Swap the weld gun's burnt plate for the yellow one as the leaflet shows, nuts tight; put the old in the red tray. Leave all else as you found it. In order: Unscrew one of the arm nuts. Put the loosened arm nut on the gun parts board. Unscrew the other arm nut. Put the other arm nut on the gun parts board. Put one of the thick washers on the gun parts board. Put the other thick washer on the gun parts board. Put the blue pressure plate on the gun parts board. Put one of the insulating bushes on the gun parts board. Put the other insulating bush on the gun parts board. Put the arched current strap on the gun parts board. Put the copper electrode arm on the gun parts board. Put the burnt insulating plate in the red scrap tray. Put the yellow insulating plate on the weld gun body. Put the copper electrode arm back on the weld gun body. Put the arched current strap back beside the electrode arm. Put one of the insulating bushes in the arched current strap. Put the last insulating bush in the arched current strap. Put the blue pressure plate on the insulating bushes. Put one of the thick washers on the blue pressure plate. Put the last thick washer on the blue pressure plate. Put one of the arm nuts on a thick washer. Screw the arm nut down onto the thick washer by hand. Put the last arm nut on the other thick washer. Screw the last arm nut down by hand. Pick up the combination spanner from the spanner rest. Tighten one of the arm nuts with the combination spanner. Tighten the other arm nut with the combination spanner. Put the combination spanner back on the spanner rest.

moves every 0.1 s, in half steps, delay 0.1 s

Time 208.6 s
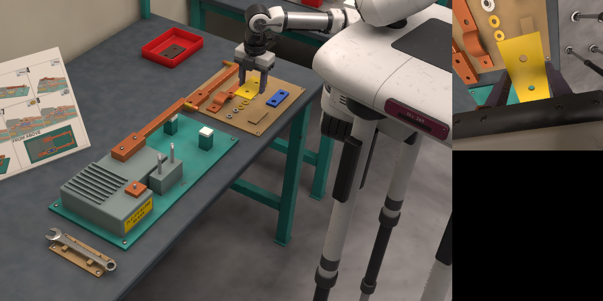C539 R530765645500600501586500449057e622715650

R434494413
R432498413
R432500413
R434500413
R434500413
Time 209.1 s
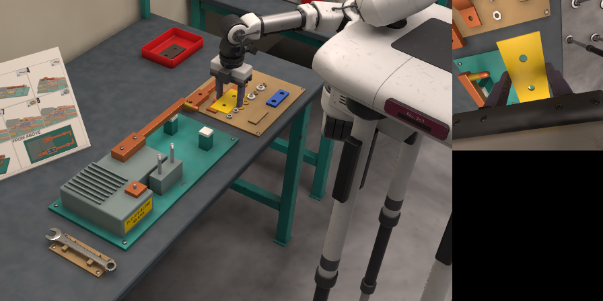C539 R513763623500600500586500448057e600708655

R434500413
R432500413
R434500413500502500500e389504489
R435498415e384524486
R435500415e388518477
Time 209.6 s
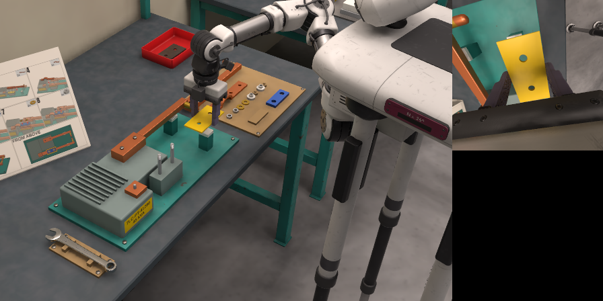C539 R496764600501600500585500447057e572704654

R432500413
R434498413
R435498415
R438500420
R452500435499500502500
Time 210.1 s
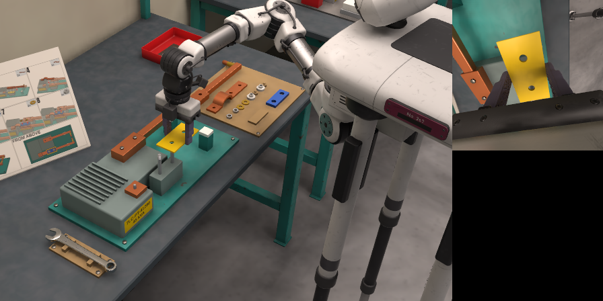C539 R479764579501600500585499447057e544705644

R467498456
R485498479
hold
hold
hold
